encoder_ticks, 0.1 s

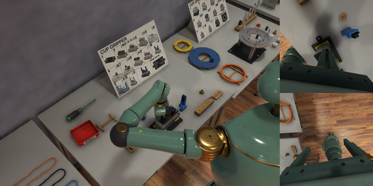R joints 141 84 -111 131 -119 130 -129, 330 -360 232, -1 0 -100, -77 -64 0, 110. L joints 98 73 -95 126 -125 103 100, 387 316 99, 0 0 -100, 98 -19 0, 8. Torso joints 304. Base. Camera -325 598 1184, 63 -17 -76, -26 -97 0
3652,3003,788,3537,692,3528,583,110,3162,2877,970,3485,621,3223,3189,8,304,0,0,2048

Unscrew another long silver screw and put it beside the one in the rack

3652,3002,788,3537,693,3527,584,110,3126,2880,1010,3486,607,3237,3474,0,304,0,0,2048
